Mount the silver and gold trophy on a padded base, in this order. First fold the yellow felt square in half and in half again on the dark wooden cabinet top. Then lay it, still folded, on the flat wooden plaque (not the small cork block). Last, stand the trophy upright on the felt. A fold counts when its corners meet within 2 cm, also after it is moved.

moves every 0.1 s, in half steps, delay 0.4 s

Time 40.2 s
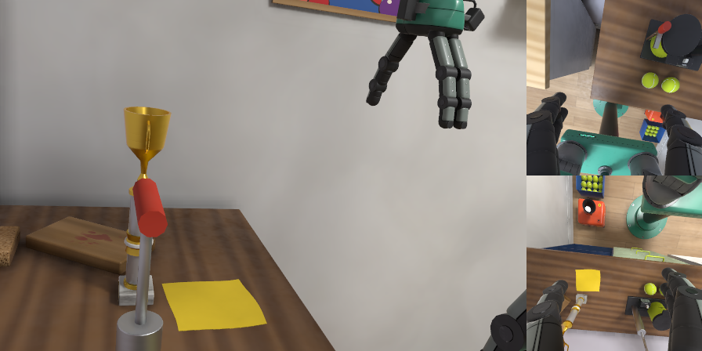C516 R551516409500600500544500410126t500425646i512574647m488574647e614444407 L544534286500600500456500590126t500575645i512426647m488426647e606454288

hold
R496506501500512500500t500502501i500498501m500498501
R488516505500532500500t500506503i500495502m500495502
R479530508500558500500t500504500i500496500m500496500
R468542509500580500500t500509503i500493502m500493502
R463550511500594500500t500498498i500501499m500501499
R462550513500598500500t500500498i500499499m500499499
R460550512499600502500
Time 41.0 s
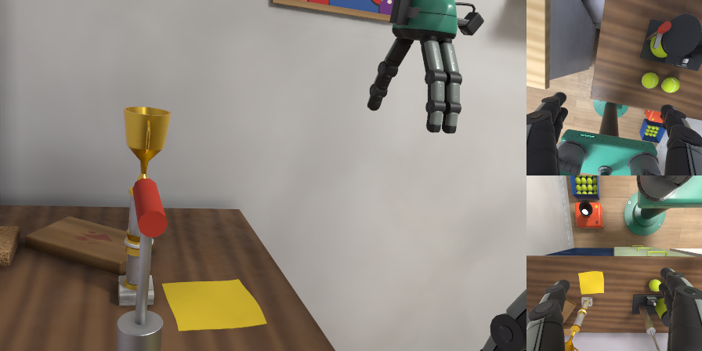C516 R549518409500600500530500405125t500428647i512571648m488571648e612444406 L544534286500600500456500590126t500575645i512426647m488426647e606454288

R462548513499598502500t500503499i500498499m500498499e453516468
R462548513499598502500t500504499i500497499m500497499
R460552512499600502500t500505500i500496500m500496500
R463552509499598502500t500509500i500492500m500492500
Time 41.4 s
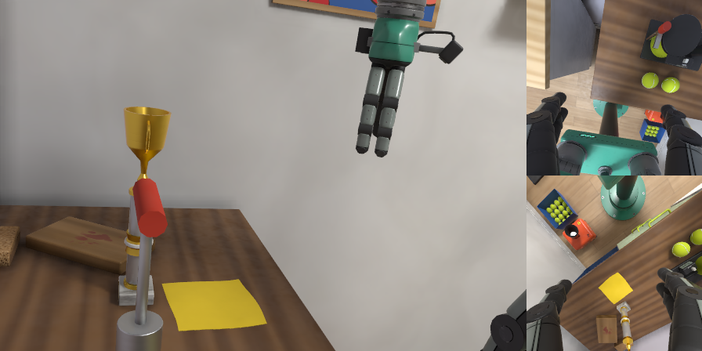C516 R541528412501600500463500407120t500431646i512568648m488568648e603446401 L544534286500600500456500590126t500575645i512426647m488426647e606454288

R463550511501598503500t500503500i500495500m500495500
R463548511502598501500t500507500i500492500m500492500
R463550511500598500500t500507500i500495500m500495500
R462550513499598502500t500508500i500496500m500496500
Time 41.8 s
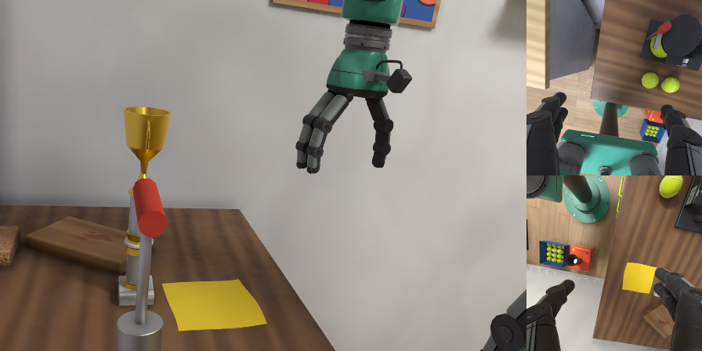C516 R533539414500600499411500455110t500436645i512564647m488564647e592450396 L544534286500600500456500590126t500575645i512426647m488426647e606454288

R462552513501598503500t500506500i500495500m500495500
R463550511501598503500t500506500
R463550511501600503500t500505500i500495500m500495500e450544486
R463548511499600502500t500506500i500496500m500496500e449546488
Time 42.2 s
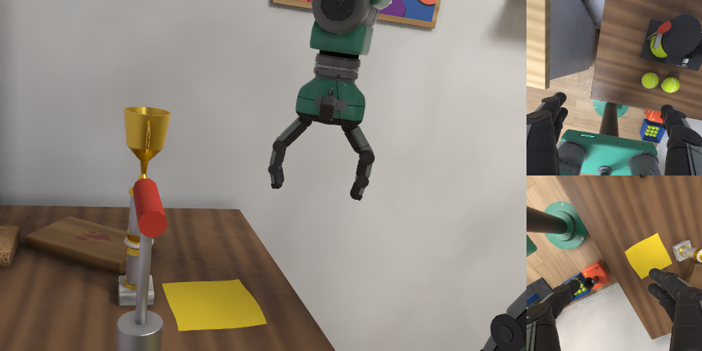C516 R525549417500600500403500524094t500445646i512555647m488555647e580457392 L544534286500600500456500590126t500575645i512426647m488426647e606454288

R463550511500598500500t500505500i500495500m500495500e451546495
R461552511500598500500t500506500i500491500m500491500e453546502
R460550512501600503500t500505500i500495500m500495500
R460548512501600503500t500506500i500495500m500495500
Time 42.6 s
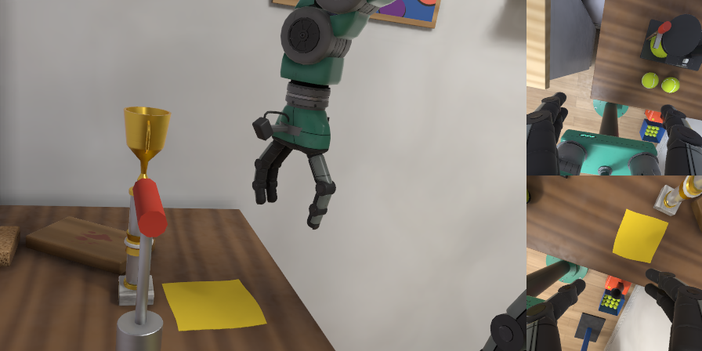C516 R517560419500600501443499582082t500452646i512550647m488550647e570465389 L544534286500600500456500590126t500575645i512426647m488426647e606454288

R462550513500598500500t500503500i500495500m500495500
R462552513500598500500t500504500
R463550511501600503500t500505500i500495500m500495500
R463550511501594503500i500495500m500495500
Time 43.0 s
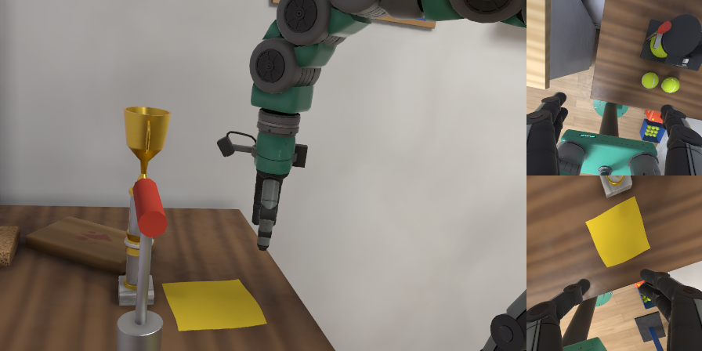C516 R509570422500600501511498599068t500458646i512543647m488543647e559475389 L544534286500600500456500590126t500575645i512426647m488426647e606454288

R465552512501584503500t500505500i500495500m500495500
R467556510499562502500t500504500i500495500m500495500
R472558508499536502500t500502500i500498500m500498500
R477550507499516502500t500508498i500494499m500494499
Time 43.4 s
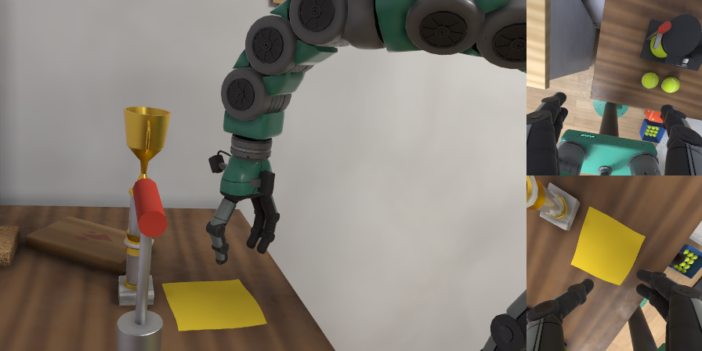C516 R501581424502600501573498568058t500463646i512538647m488538647e550484393 L544534286500600500456500590126t500575645i512426647m488426647e606454288

R484540503t500501500i500497500m500497500
R491526501t500504499i500496499m500496499
Rt500497501i500500501m500500501
R499500502502500501500i500501500m500501500
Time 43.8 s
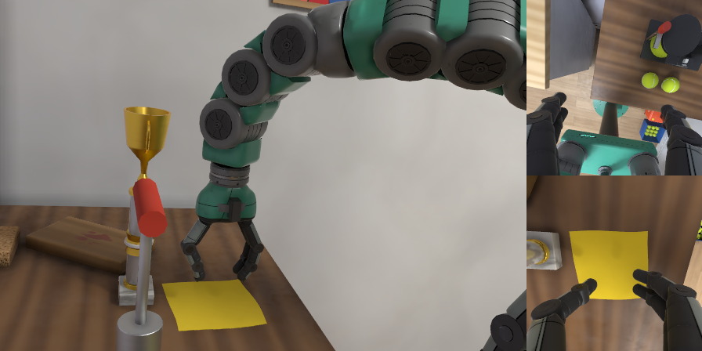C516 R495593426502600500593498536049t500468646i512534647m488534647e544493399 L544534286500600500456500590126t500575645i512426647m488426647e606454288

Ri500501500m500501500
hold
R500502500
R501504498
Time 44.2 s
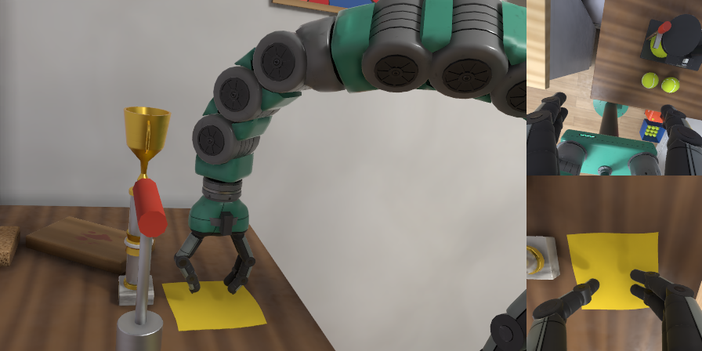C516 R493597427501600500594499535043t500470645i512530647m488530647e541497401 L544534286500600500456500590126t500575645i512426647m488426647e606454288

R501506498
R501508498
R503510499
R503510497
R501508496
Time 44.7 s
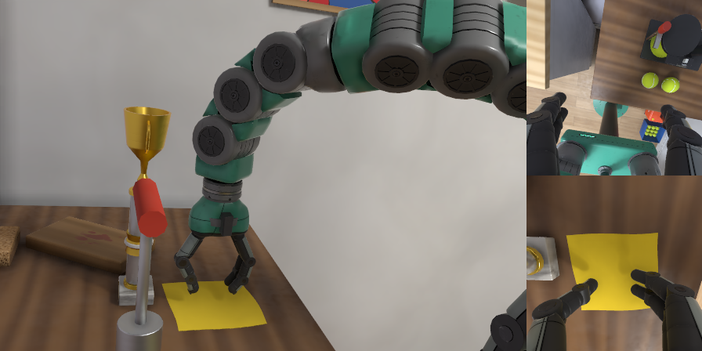C516 R493598427501600501594498535045t500468646i512531646m488531646e541497400 L544534286500600500456500590126t500575645i512426647m488426647e606454288

R501510496
R503510499e502512494
R503510499
R502510501
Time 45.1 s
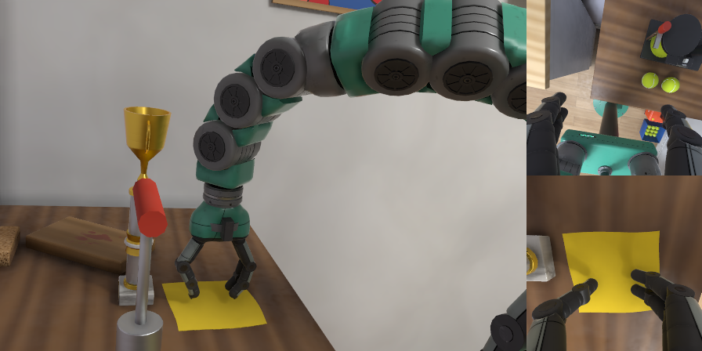C516 R494600426501600501594498535045t500468646i512531646m488531646e541498400 L544534286500600500456500590126t500575645i512426647m488426647e606454288

R500510500
R500508500
R500500500
Rt500499500
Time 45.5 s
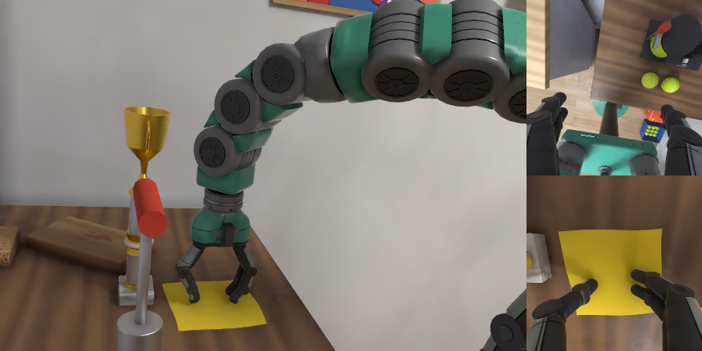C516 R494602426501600501594498535046t500468646i512531646m488531646e541500398 L544534286500600500456500590126t500575645i512426647m488426647e606454288

hold
hold
hold
hold
hold
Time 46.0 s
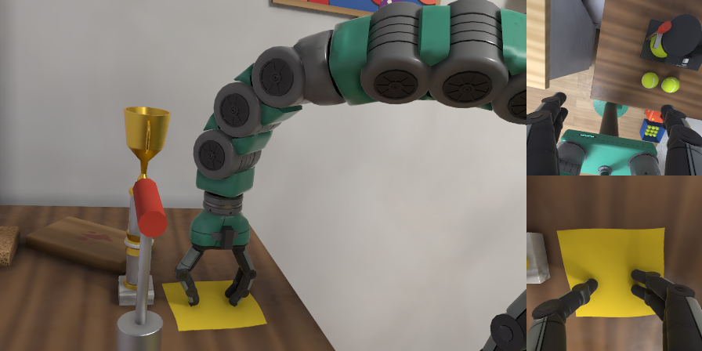C516 R494603426501600501594499535046t500468646i512531646m488531646e541500399 L544534286500600500456500590126t500575645i512426647m488426647e606454288

R500502500
hold
R501504503
R508504521
R512504540500502500500
R517504552
R517504552m500500501
R517504552501502498500
R518504554m500501501
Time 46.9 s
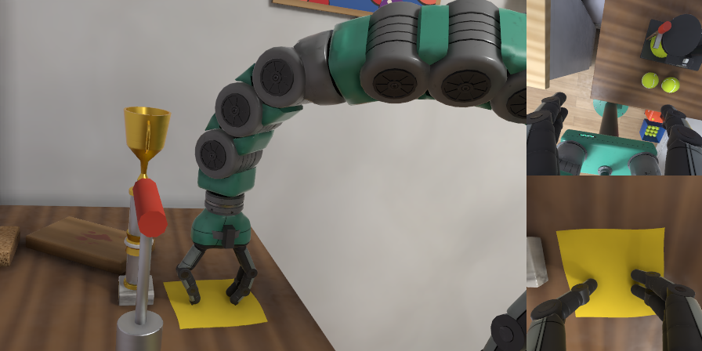C516 R495603428501600501594499535046t500468645i512531646m488531646e541500400 L544534286500600500456500590126t500575645i512426647m488426647e606454288

R518504554500502500500
R519504552500502500500t500501500
R519504552
R517504552500502500500m500502500
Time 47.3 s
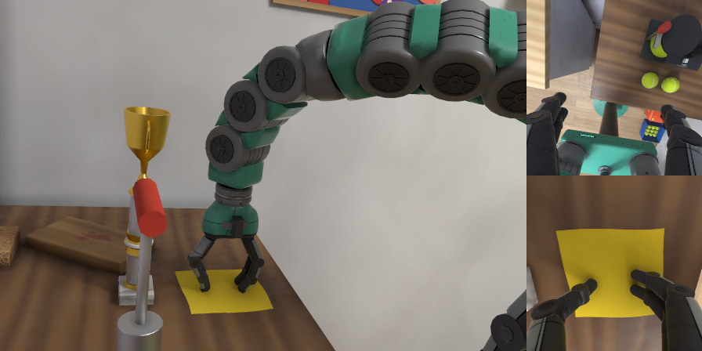C516 R498603439501600501594498534045t500468645i512531646m488530647e541500407 L544534286500600500456500590126t500575645i512426647m488426647e606454288

R517504552500502500500m500503500
R517504552500502500500
R517504552500502500500
R517504552500502500500t500499500m500502501
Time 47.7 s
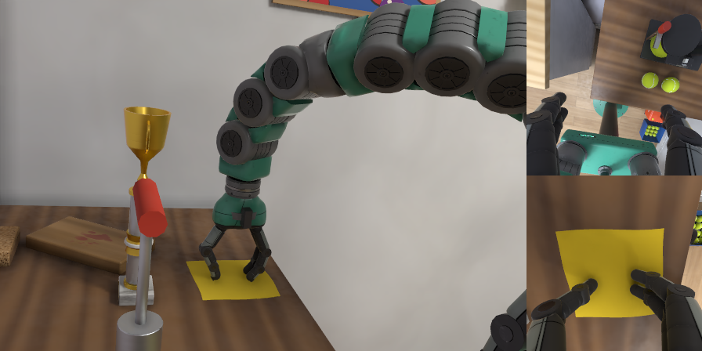C516 R501603450501600500595499533045t500468645i512531646m488530647e543499416 L544534286500600500456500590126t500575645i512426647m488426647e606454287

R517504552
R516504554500502500500
R514504553m500502501
R516502549502502501500i500501501
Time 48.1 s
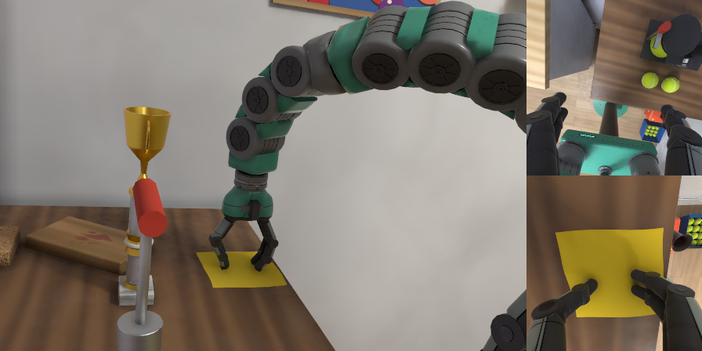C516 R504603461501600500595499531046t500468645i512531646m488531646e544499425 L544534286500600500456500590126t500575645i512426647m488426647e606454287

R517492533t500501500
R520482517499500504500
R532484510497500510500i500499500m500500499e528478497
R548492513496500513500m500499499
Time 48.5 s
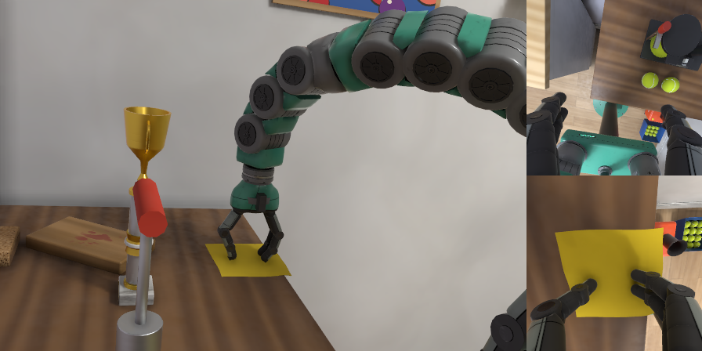C516 R507603471501600500595499530046t500467645i512531646m488531647e546499434 L544534286500600500456500590126t500575645i512426647m488426647e606454288

R557498518497500516500
R556500516495500515500m500499500
R548500513496500511500
R534498511498500508500
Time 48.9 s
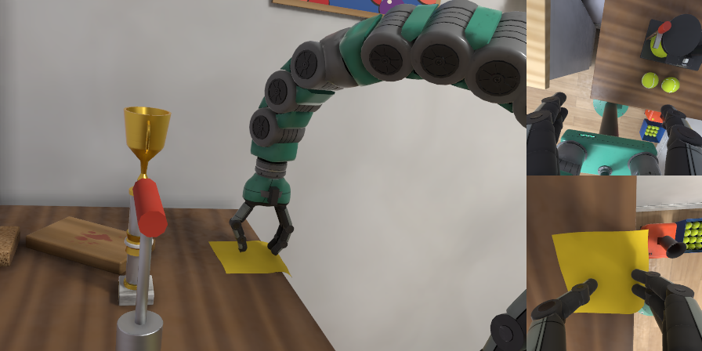C516 R513600475497600499596503529047t500468645i512531647m488532647e550496437 L544534286500600500456500590126t500575645i512426647m488426647e606454288

R520500504
hold
hold
hold
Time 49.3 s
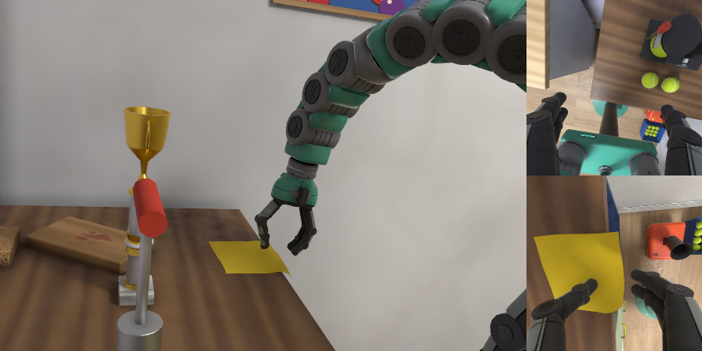C516 R524600478487599496595514529046t500468645i512531647m488531646e560491441 L544534286500600500456500590126t500575645i512426647m488426647e606454288

R499504502498500508500
R501508503495500515500
R503512503492500525500
R504516499490498530500
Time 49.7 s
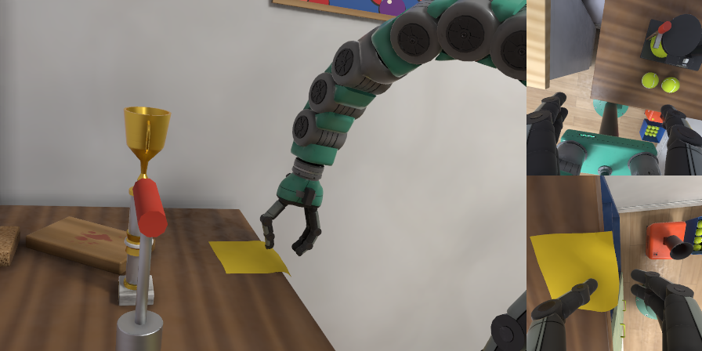C516 R525600479486599495595515529046t500468645i512531647m488531646e562490442 L544534286500600500456500590126t500575645i512426647m488426647e606454288

R504516501491498535500
R503518499489498534500
R502518501489498534500
R499516502489498534500
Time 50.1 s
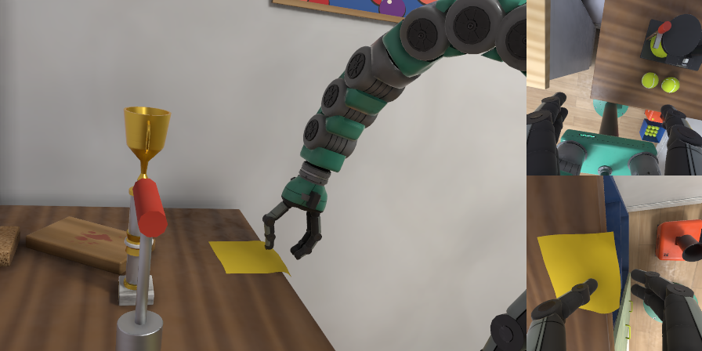C516 R525602479473596491592528528046t500468645i512531647m488531647e567489448 L544534286500600500456500590126t500575645i512426647m488426647e606454287

R500516500488500536500
R500516500489500534500i500499500
R497514501490500530500t500503500i500497500m500498500
R495512503491498527500t500502500
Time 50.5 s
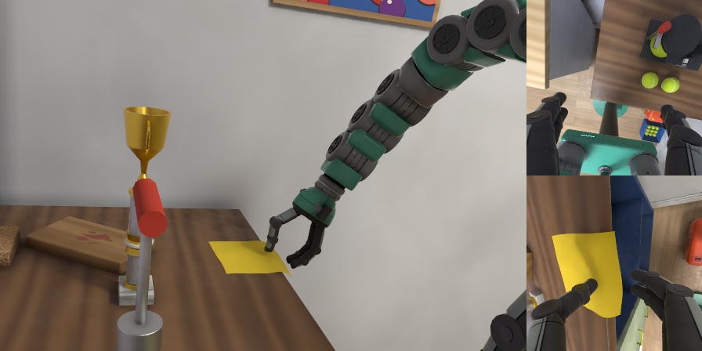C516 R525605479450585484581552527046t500468645i512531647m488531647e585493465 L544534286500600500456500590126t500575645i512426647m488426647e606454287

R492506499
R490500497498500506500t500503499i500497499m500498499
R494494498t500505500i500495500m500495500
R502492501501500498500i500495500
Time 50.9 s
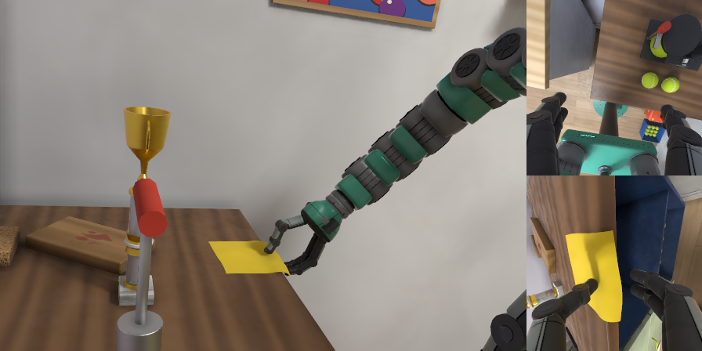C516 R524608479432570477566571522043t500469645i512529647m488530647e604507479 L544534286500600500456500590126t500575645i512426647m488426647e606454287

R506492502t500504500i500495500
R504494501t500504500i500495500m500496500
R501496503501500498500t500504500i500495500m500495500
R499496502t500504500i500495500m500493500
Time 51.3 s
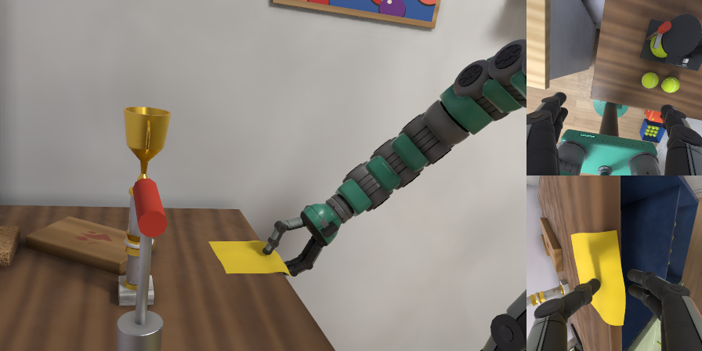C516 R522608478429566476563575521036t500473645i512525647m488527646e608512482 L544534286500600500456500590126t500575645i512426647m488426647e606454288

R500494500501500496500t500504500i500495500m500496500
R498496499t500504500i500495500m500495500
R496496499501500496500t500504500i500495500m500495500
R496496499t500504500i500495500
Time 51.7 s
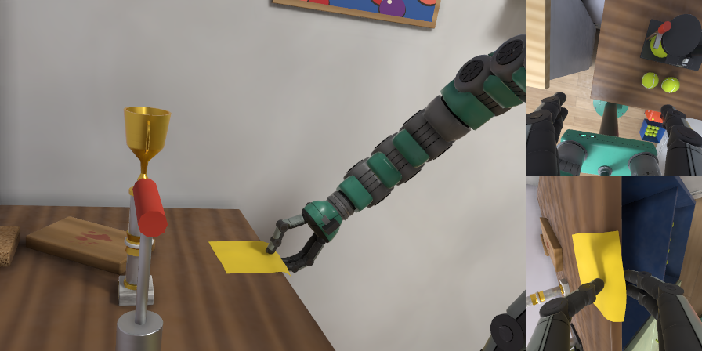C516 R523606479430568476564574522025t500478645i512520647m488522646e608509481 L544534286500600500456500590126t500575645i512426647m488426647e606454288

Rt500504500i500495500m500495500
Rt500504500i500495500m500495500
Rt500504500i500494500m500495500
Rt500504500i500494500m500495500
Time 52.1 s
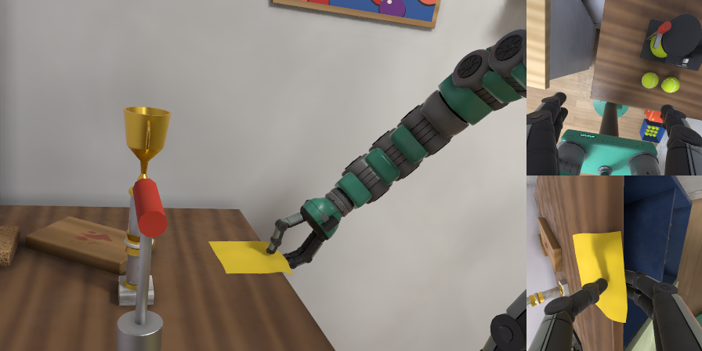C516 R522605479432569477566572523015t500483645i512514647m488516646e605507479 L544534286500600500456500590126t500575645i512426647m488426647e606454288

Rt500504500i500494500m500495500
Rt500504500i500494499m500495500
Rt500504500i500495499m500495500
Rt500505500m500494500
